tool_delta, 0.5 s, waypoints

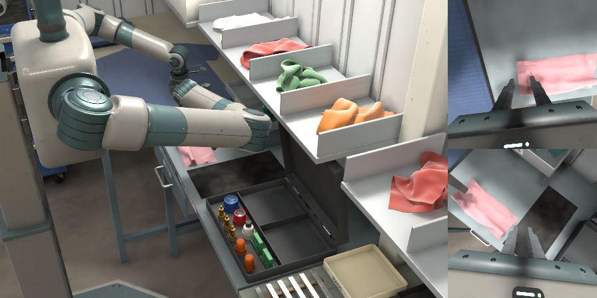R -69 1080 1551, 24 93 29, 77 0 -63, 24. L -174 1144 1809, 3 100 -2, 35 -3 -93, 43. Base. Camera 1191, -1 58 82, 100 2 0

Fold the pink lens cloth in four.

R500500500500500500500 L497500538499497500500 B500500500
